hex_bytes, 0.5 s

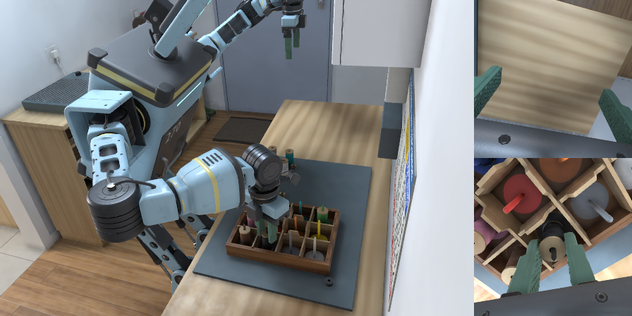R 9 682 691, 0 100 -1, 69 0 -72, 26. L 152 442 1326, 0 100 0, 33 0 94, 110. Base. Camera 751, -5 55 83, 100 9 0

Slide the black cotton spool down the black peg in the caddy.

8008008168008008009FF800800800800800800000800800800
